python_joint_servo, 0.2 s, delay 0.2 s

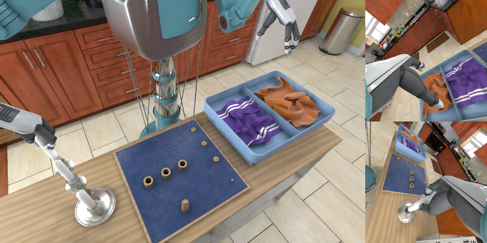R joints -38 60 50 79 102 -82 -77, 251 -604 286, 1 0 -100, 75 66 1, 11, tips 15 34 124, 24 60 125, 7 60 125. L joints 30 1 -21 123 -3 -114 20, 448 126 372, 0 0 -100, -100 0 0, 96, tips 15 12 123, 21 -106 124, 4 -106 125. Torso joints 478. Base. Camera 702 -559 713, -46 46 -75, 69 72 2
right.servo_j([-0.658, 1.043, 0.873, 1.384, 1.788, -1.426, -1.336])
right.gripper.move(0.011)
right.move_thumb(0.015, 0.034, 0.124)
right.move_index(0.024, 0.060, 0.125)
right.move_middle(0.007, 0.060, 0.125)
left.servo_j([0.528, 0.014, -0.372, 2.141, -0.044, -1.997, 0.352])
left.gripper.move(0.096)
left.move_thumb(0.015, 0.012, 0.123)
left.move_index(0.021, -0.106, 0.124)
left.move_middle(0.004, -0.106, 0.125)
torso.move(0.478)
base.move(0.000, 0.000, 0.000)

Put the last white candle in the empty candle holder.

right.servo_j([-0.651, 1.042, 0.858, 1.369, 1.782, -1.422, -1.350])
right.gripper.move(0.000)
right.move_thumb(0.018, 0.055, 0.116)
right.move_index(0.022, 0.049, 0.121)
right.move_middle(0.006, 0.050, 0.120)
